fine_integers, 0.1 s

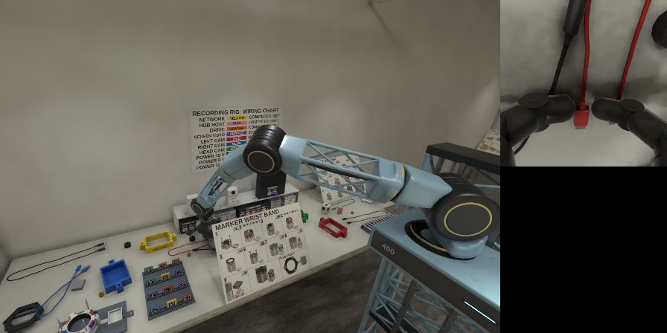R 475 -700 810, -16 -18 -97, 1 -98 18, 14, tips 0 -20 158, 30 124 157, 0 18 160, -30 125 157. Base. Camera 776 221 1636, -44 -81 -39, -89 46 5
47503,-69969,80988,29545,-56,-2383,1449,0,-2016,15764,3034,12449,15723,0,1764,16005,-3034,12495,15678,0,0,0

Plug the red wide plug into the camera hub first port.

47508,-69981,80538,29533,-52,-2364,1493,0,-2022,15776,3034,12417,15761,0,1830,16007,-3034,12457,15665,-2,0,0
